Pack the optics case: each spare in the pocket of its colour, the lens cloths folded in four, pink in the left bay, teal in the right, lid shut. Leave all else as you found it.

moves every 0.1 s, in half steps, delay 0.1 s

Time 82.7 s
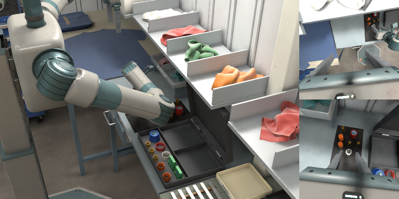C535 R504778630544588516534500406052e504715539 L453694686500600500535500406128e386663721

hold
R502504498500500498489
R506512501
R512524502
R515532505
R515538505
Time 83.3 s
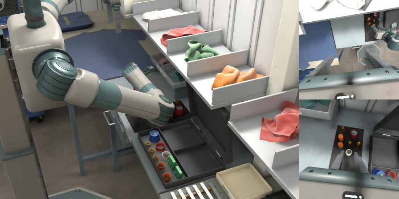C535 R505780630545588516535500406041e503716539 L453694686500600500535500406128e386663721

R513540504
R510534502
R506526499
R504514499
hold
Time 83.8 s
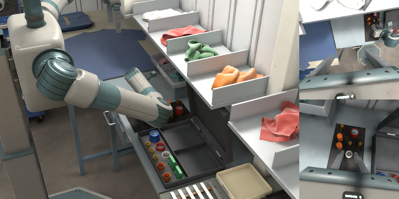C535 R507787631545588516535500406041e501718539 L453694686500600500535500406128e386663721

R500502498
hold
hold
hold
R498498498500500500495
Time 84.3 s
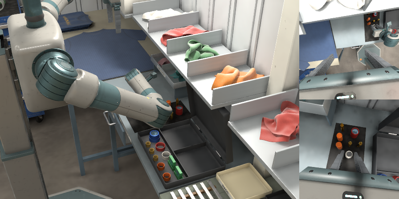C535 R508788631545588517535500406041e501719539 L453694686500600500535500406128e386663721

hold
R498498498500500500495
hold
R498498498500500500495
hold
